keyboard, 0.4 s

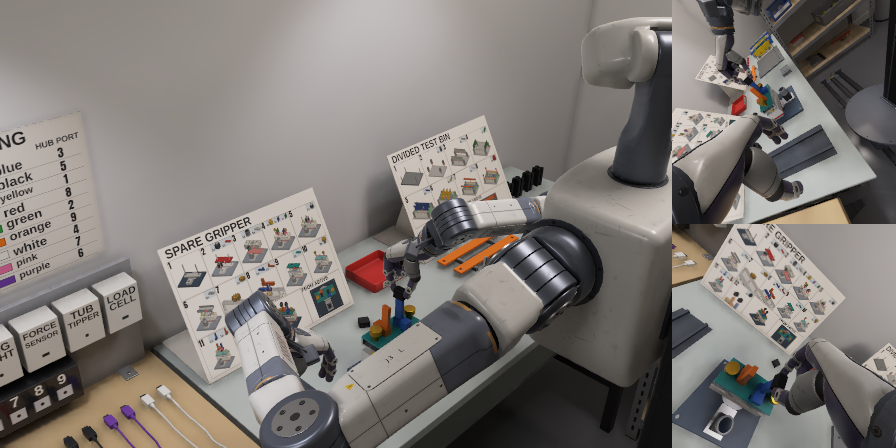R 135 870 1248, 0 100 0, -72 0 69, 8, tips 15 31 124, 15 64 125, 6 45 63, -10 42 56, -22 42 51. L -45 891 984, 0 100 0, -66 0 -75, 67, tips 15 -6 124, 24 -88 126, 7 -88 126, -10 -40 66, -22 -39 59. Base. Camera 1059, 0 50 87, 100 0 0

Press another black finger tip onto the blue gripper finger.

R> f4 x8
